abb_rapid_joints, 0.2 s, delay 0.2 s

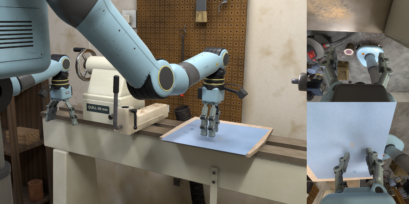R joints 38 12 62 10 -101 -96, 561 -347 952, -2 1 -100, -100 -1 2, 48. L joints 24 0 78 0 -102 0, 502 241 910, 0 0 -100, 0 -100 0, 104. Torso joints 604. Camera -486 -761 1297, 84 50 -22, 51 -86 0
T_ROB_R: MoveAbsJ [37.6,11.9,61.8,10.0,-100.5,-96.1], vmax, fine, tool0;
T_ROB_R: g_MoveTo 47.6;
T_ROB_L: MoveAbsJ [23.6,0.0,78.4,-0.1,-101.7,0.0], vmax, fine, tool0;
T_ROB_L: g_MoveTo 104.0;
Set_torso [604.1];

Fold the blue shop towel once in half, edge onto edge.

T_ROB_R: MoveAbsJ [50.4,10.1,37.8,6.8,-89.1,-98.5], vmax, fine, tool0;
T_ROB_R: g_MoveTo 52.1;
T_ROB_L: MoveAbsJ [23.6,0.0,78.4,0.0,-101.8,0.0], vmax, fine, tool0;
